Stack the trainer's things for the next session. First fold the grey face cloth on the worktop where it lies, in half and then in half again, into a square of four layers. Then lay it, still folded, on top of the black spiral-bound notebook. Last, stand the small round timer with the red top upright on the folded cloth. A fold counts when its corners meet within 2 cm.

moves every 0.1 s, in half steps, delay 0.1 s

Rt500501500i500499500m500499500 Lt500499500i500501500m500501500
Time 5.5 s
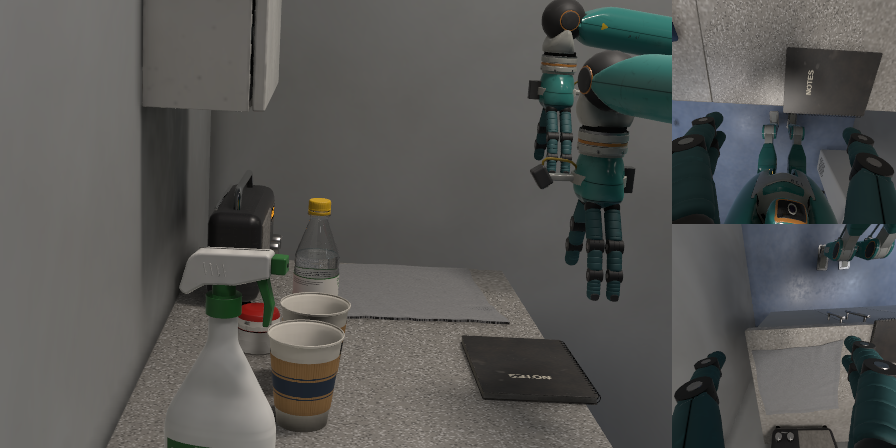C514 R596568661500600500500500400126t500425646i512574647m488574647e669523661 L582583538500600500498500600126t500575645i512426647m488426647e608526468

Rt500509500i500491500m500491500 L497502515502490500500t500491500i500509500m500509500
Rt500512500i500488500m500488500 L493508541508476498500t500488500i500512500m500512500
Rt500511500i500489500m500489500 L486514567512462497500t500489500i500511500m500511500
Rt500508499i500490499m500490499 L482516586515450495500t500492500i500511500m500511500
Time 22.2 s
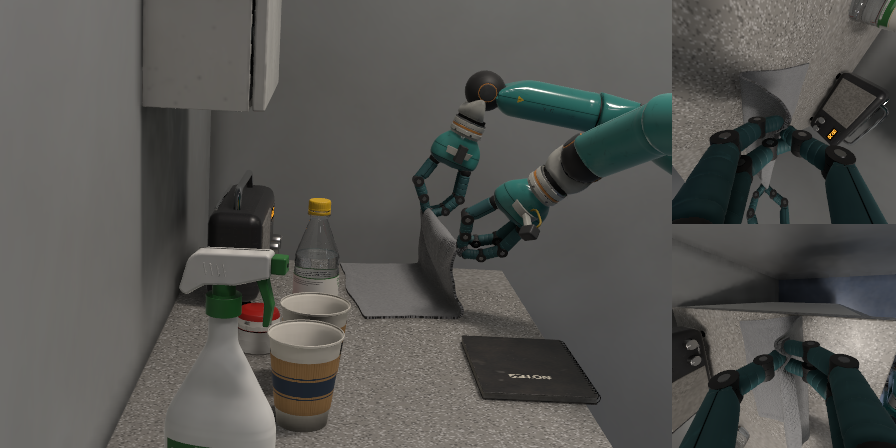C514 R550597685465594502593535507000t500493643i512508644m488508644e643555675 L557596619434568533425439476000t500504643i512491645m488505642e618535532

hold
R500500500 L498500500
hold
hold
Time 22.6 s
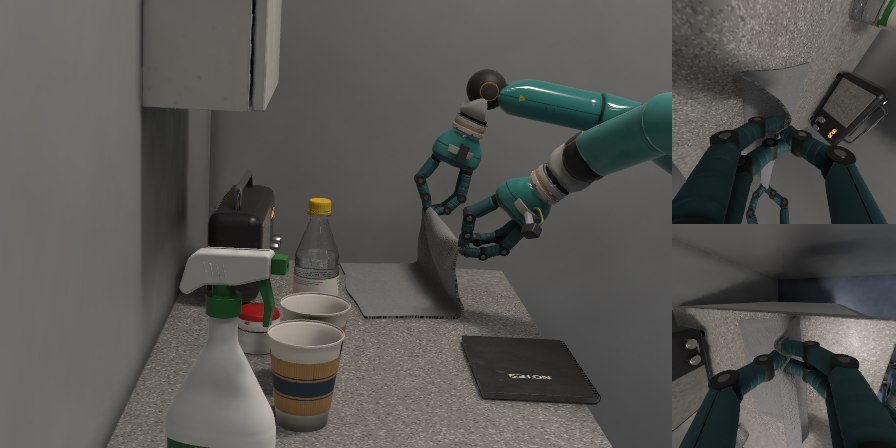C514 R550597685465594502594535507000t500493643i512508644m488508644e643555675 L557596619435568533425439476000t500504643i512491645m488505642e618535532

hold
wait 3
R484514500 L494514499
R469530499 L487528497
R459540499 L479540497
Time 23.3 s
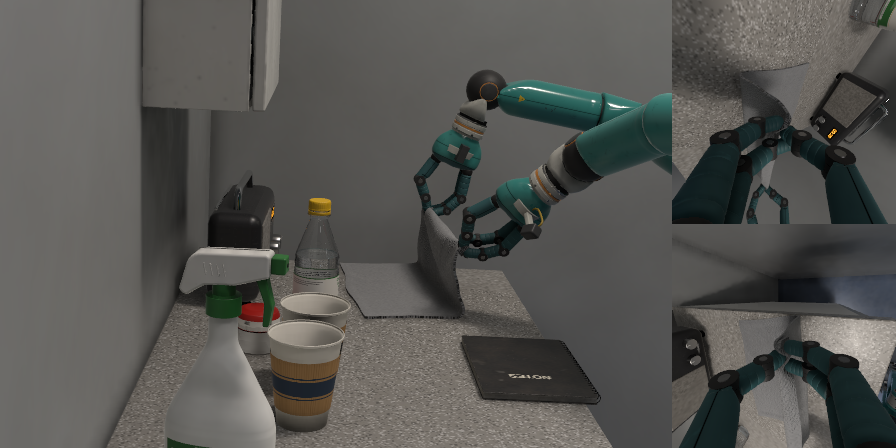C514 R549598685465594501593535507000t500493643i512508644m488508644e642556675 L557597619435568533425439476000t500504643i512491645m488505642e617535532

R457540499 L472540496
R454540498e455510481 L467540497
R454540498 L460538497
R452538496 L454540498
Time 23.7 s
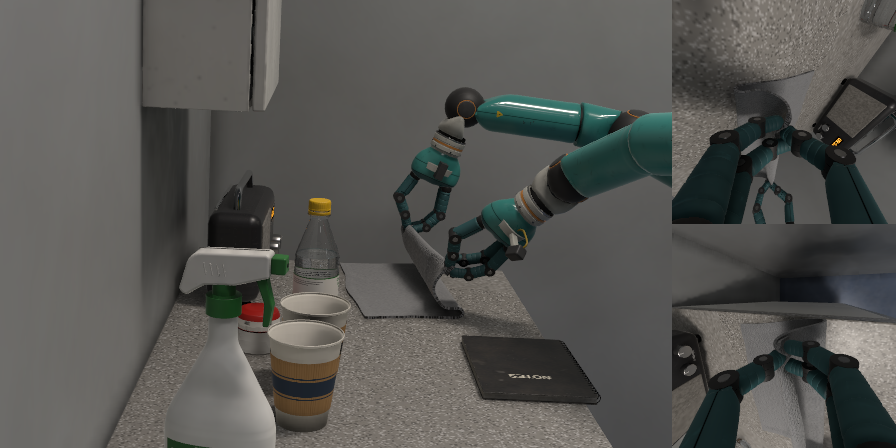C514 R540607685465594501594534507000t500493643i512508644m488508644e633559672 L551606619435568533424439476000t500504643i512491645m488505642e614542533

R454540498 L454538498
R460534497 L460534497
R469528497 L467526497
R482514500 L481516498
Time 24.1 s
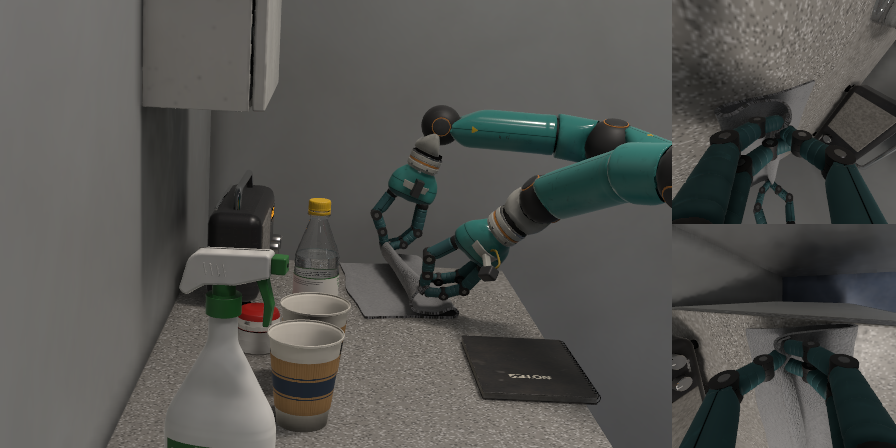C514 R530615684465594501594534507000t500493643i512508644m488508644e623563666 L542614618435568533424439476000t500504643i512491645m488505642e611552534

R494504499
R500500500
hold
hold
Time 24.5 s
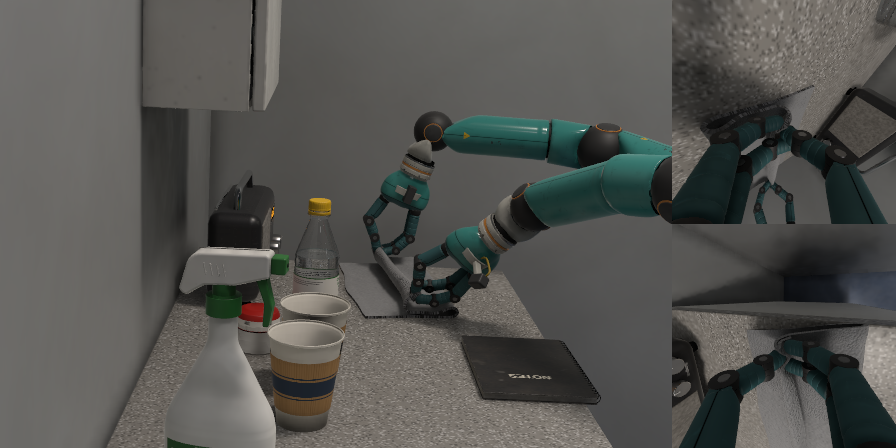C514 R528617684465594502593535507000t500493643i512508644m488508644e621564665 L540616618435568533424439476000t500504643i512491645m488505642e610555534

R494500501
R491500504 Lt500489495
Rt500517490i500488494m500488494 Lt500496497i500505498m500494502
Rt500499499i500502500m500502500 Lt500509500i500495500m500482504
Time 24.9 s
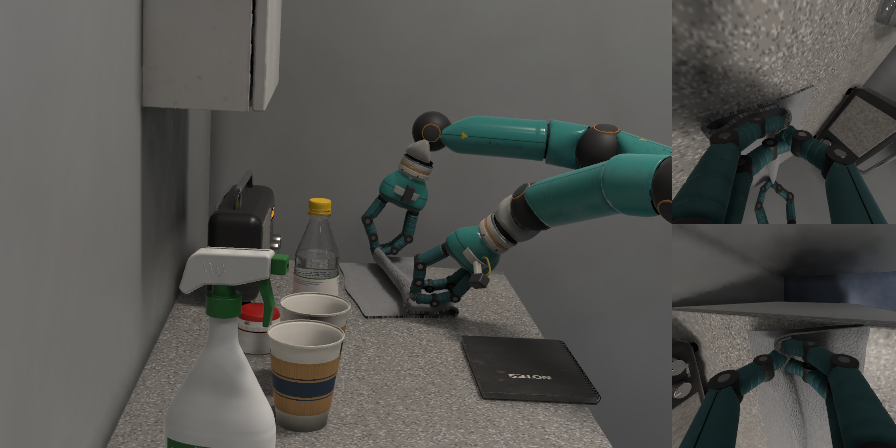C514 R527617684465594502594535507000t500493643i512508644m488508644e619565664 L540616618435568533425439476000t500504644i512491645m488505642e610555534

Rt500486502i500512502m500512502 Lt500517502i500488501m500476505
Rt500484502i500514502m500514502 Lt500519503i500488501m500475506
Rt500484502i500514502m500513502 Lt500515502i500490501m500482504
Rt500493501i500506501m500506501 Lt500506501i500496501m500492501
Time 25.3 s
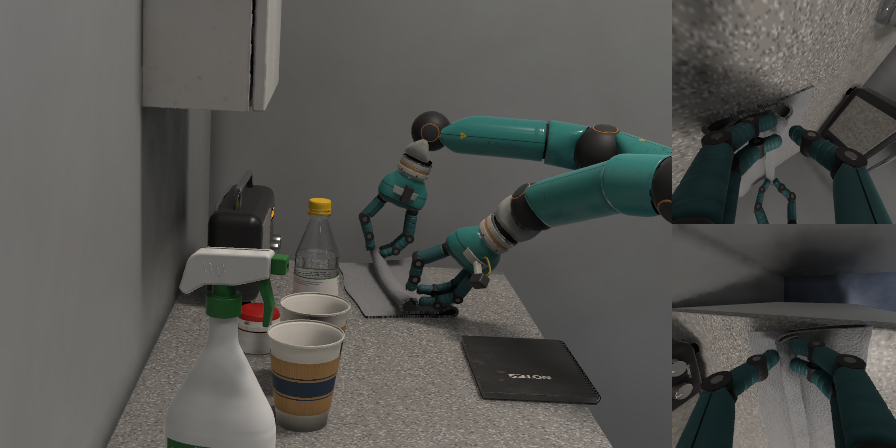C514 R527617685465594502593535507016t500483644i512516646m488516646e619565663 L540616618435568533425439476016t500517645i512482646m488486646e610555534

Rt500499500 Lt500501500i500499500
Rt500501500i500499500
Rm500499500
hold
